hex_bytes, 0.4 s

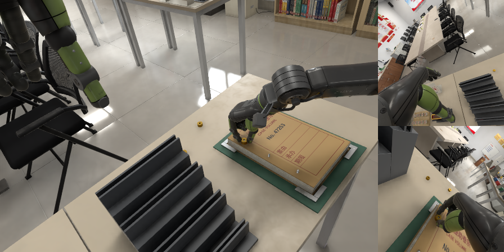R 68 520 505, 1 100 0, -79 0 61, 2, tips 10 35 125, 20 59 126, 6 45 69, -10 41 63, -22 41 56. L -151 117 218, 0 100 0, 84 0 -54, 96, tips 15 12 123, 21 -106 124, 4 -106 125, -13 -107 122, -28 -104 102. Camera 567, -11 66 74, 99 16 0

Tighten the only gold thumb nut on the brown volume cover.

7FE800804800800800FA17DC7308367D38CC83B8008008008008008008008008007FF800800800800800000800800800800800800800800800800800800800800800
